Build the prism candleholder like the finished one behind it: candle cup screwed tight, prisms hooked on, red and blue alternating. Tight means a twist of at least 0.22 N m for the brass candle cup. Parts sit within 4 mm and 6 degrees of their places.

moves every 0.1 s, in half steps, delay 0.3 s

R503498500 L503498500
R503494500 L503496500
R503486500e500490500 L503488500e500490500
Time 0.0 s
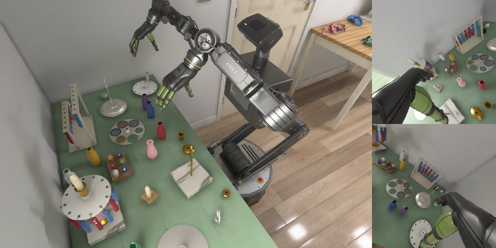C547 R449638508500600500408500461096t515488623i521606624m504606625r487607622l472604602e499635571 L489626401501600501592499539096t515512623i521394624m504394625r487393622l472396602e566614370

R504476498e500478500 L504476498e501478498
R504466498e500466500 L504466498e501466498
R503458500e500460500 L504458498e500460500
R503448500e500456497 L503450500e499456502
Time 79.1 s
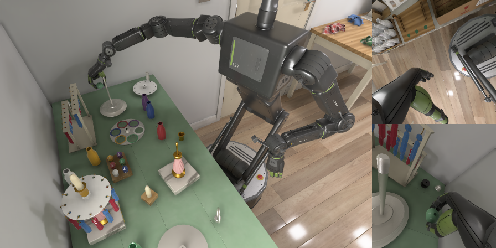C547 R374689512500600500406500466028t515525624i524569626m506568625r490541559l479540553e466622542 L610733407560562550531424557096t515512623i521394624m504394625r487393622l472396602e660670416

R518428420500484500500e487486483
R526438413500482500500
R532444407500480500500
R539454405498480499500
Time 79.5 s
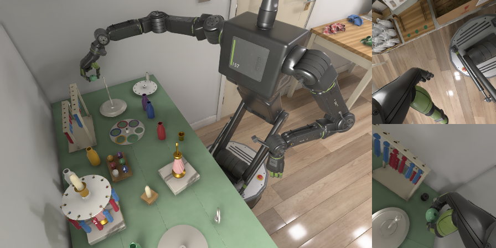C547 R375669500500600500409500459028t515526624i524569626m506568625r490541558l478541552e465617542 L610733407560562550531424557096t515512623i521394624m504394625r487393622l472396602e660670416

R544462404498480499500
R552470407500480500500
R556472407500478500500
R559476410500478500500
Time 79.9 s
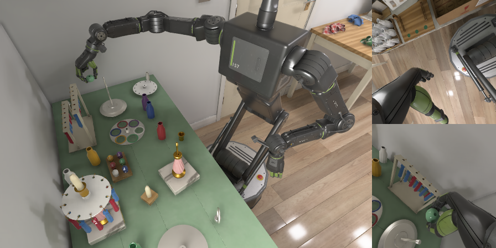C547 R381657480500600500415500447028t515526624i524569626m506568625r490542558l478541552e462616537 L609733407560562550531424557096t515512623i521394624m504394625r487393622l472396602e660670416

R562480409500478500500
R567484413500478500500
R569484414498480499500e489498470
R572486416498480499500e487496464
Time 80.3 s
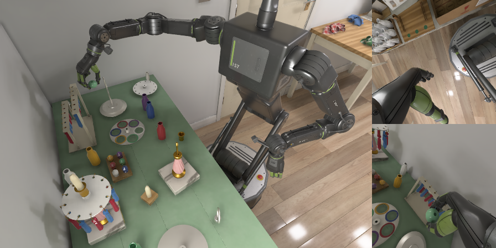C547 R393651460500600500425500434028t515526624i524569626m506568625r490542558l478541552e460616532 L609733407560562550531424557096t515512623i521394624m504394625r487393622l472396602e660670416

R575490419500478500500e488500462
R576492421500478500500
R577492423500480500500t500505499m500497499
R579492424500480500500t500504499i500497499r500500501
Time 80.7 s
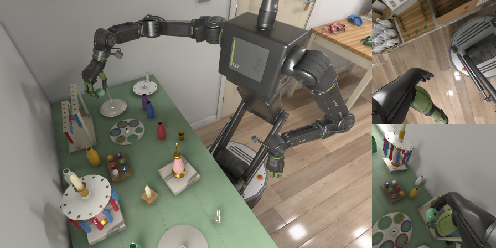C547 R407649441500600500437500423028t515526624i524569626m506568625r490542558l478541552e457616525 L609733407560562550531424557096t515512623i521394624m504394625r487393622l472396602e660670416

R583494424500480500500l500500501
R584496427498480499500
R583496429498480499500t500505499m500498499r500500501e495502445
R583498432500482500500e496498443
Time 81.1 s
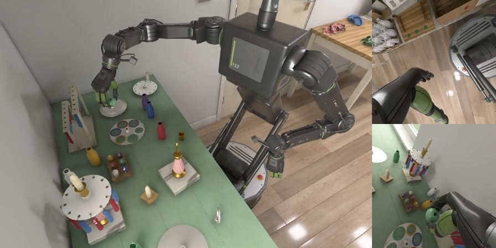C547 R424648424499600500450500414028t515525624i524569626m506568625r490542558l478541552e455617515 L609733407560562550531424557096t515512623i521394624m504394625r487393622l472396602e660671416

R588498432500482500500e499498440
R589500433500482500500
R588498435500482500500
R589504438500482500500
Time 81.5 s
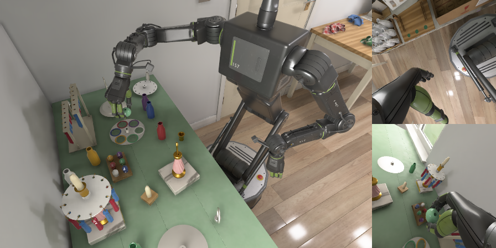C547 R441647408500600500463500407028t515525624i524569625m506568625r490542559l478541553e454618503 L609733406560562550531424557096t515512623i521394624m504394625r487393622l472396602e660670416

R587504440498484499500
R584504444498484499500
R576506451500486500500e515498442
R563508464500490500500
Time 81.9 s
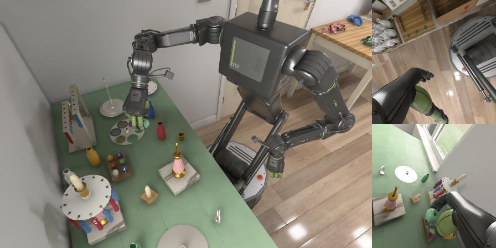C547 R461648393500600500476500403028t515525624i524569625m506568625r490542559l478541553e455619489 L610733406560562550531424557096t515512623i521394624m504394625r487393622l472396602e660670416

R546508474498494499500
R529508484498496499500
R513504495
hold
